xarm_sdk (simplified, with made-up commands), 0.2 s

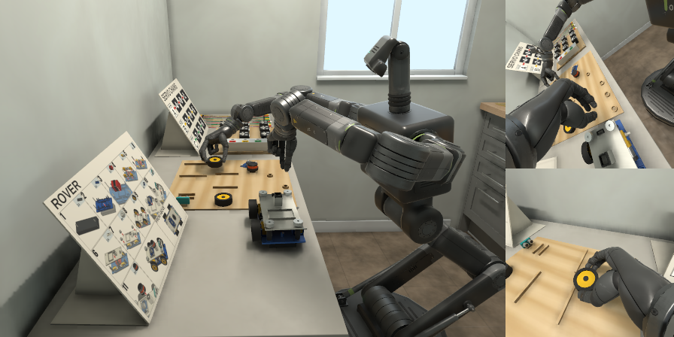R 604 -292 55, 11 60 -79, 99 -15 2, 48, tips 16 14 125, 24 77 126, 7 77 125, -10 43 56, -22 42 51. L 426 49 148, 0 0 -100, 13 99 0, 5, tips 15 -37 125, 24 -57 125, 6 -57 125, -10 -40 66, -21 -39 59. Base. Camera 719 1030 551, -18 -91 -38, -98 19 0
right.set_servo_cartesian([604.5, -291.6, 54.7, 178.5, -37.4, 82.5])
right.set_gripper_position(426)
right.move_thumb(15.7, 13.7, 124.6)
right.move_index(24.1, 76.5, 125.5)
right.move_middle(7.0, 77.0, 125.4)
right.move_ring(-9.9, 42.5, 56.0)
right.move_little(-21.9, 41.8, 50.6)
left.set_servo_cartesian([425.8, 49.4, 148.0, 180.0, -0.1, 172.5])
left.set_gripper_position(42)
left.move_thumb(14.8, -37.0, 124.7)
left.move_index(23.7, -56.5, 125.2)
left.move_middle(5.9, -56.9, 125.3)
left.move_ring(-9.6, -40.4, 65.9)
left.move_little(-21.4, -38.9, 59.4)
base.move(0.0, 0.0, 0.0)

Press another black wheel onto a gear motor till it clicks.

right.set_servo_cartesian([553.8, -244.9, 61.7, 177.0, -29.7, 90.8])
right.set_gripper_position(296)
right.move_thumb(19.8, 54.9, 112.5)
right.move_index(21.6, 55.0, 120.7)
right.move_middle(6.0, 56.6, 119.0)
right.move_ring(-10.0, 42.4, 56.2)
right.move_little(-21.5, 41.9, 50.6)
left.set_servo_cartesian([449.6, 115.7, 140.4, 179.9, -0.1, 172.7])
left.move_thumb(15.0, -37.0, 124.7)
left.move_index(23.6, -56.4, 125.1)
left.move_middle(5.8, -56.2, 125.4)
left.move_ring(-10.5, -39.8, 66.4)
left.move_little(-21.2, -38.9, 59.3)
